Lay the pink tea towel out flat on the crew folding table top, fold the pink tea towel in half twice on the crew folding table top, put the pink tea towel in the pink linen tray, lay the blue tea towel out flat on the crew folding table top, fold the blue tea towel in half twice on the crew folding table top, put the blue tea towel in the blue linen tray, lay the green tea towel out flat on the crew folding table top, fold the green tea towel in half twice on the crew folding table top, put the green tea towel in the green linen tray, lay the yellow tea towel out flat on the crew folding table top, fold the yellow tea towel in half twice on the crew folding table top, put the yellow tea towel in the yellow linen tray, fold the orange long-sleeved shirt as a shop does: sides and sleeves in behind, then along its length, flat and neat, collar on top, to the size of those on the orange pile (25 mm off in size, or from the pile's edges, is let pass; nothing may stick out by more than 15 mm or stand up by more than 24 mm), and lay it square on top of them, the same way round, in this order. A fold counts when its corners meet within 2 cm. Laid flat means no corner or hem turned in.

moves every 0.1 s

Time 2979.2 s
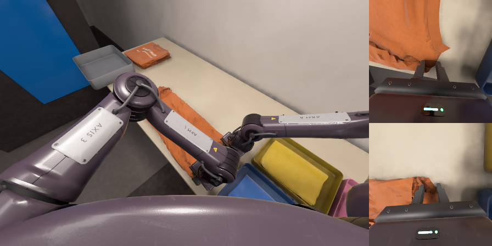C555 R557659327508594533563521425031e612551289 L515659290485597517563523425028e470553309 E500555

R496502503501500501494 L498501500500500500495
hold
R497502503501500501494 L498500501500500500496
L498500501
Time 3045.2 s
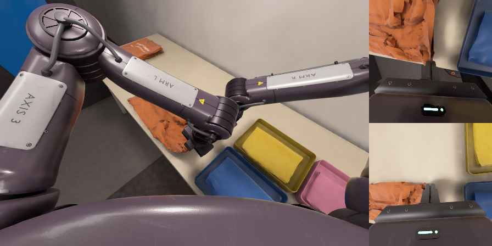C555 R542632345507592539562527426002e597529299 L507626312483596520562527426002e456526309 E500555

R508515488502500502500e516519494 L509516486502500502500
R508515488502500502500e516520492 L509516487502500501500
R508514489502500501500e516520491 L509515487502500501500
R507514489502500501500e515518490 L509515488503500501500
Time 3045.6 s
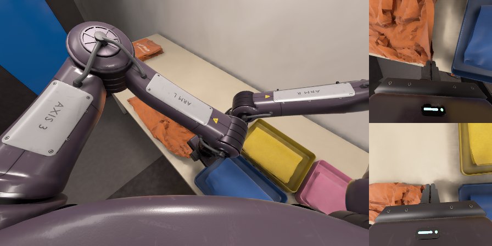C555 R545640340505591542561530427002e604538295 L511634306480595523561530427002e466531308 E500555

R507512490502500502500e516517488 L509514488502500501500
R507512490502500501500e514517487 L508513489502500501500
R505508493502500501500e510511491 L505509492
R502504496e505505495 L502504495501500501500e505509500
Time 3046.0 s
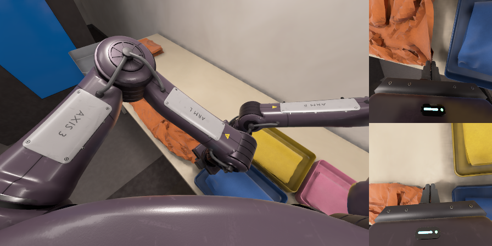C555 R549645337503589545560534428002e610544291 L515640302478594526561534428002e473535306 E500555

hold
L499500499
hold
R500499498
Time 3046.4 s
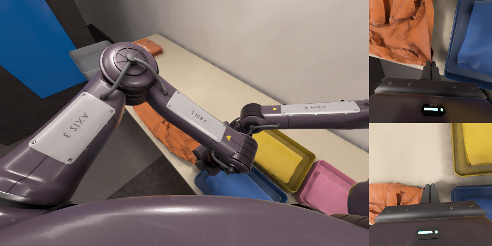C555 R549646336503589545560534428002e611545290 L515641302478594526560535428002e474537306 E500555

hold
hold
R499498498 L499498498
R499497497 L499497497
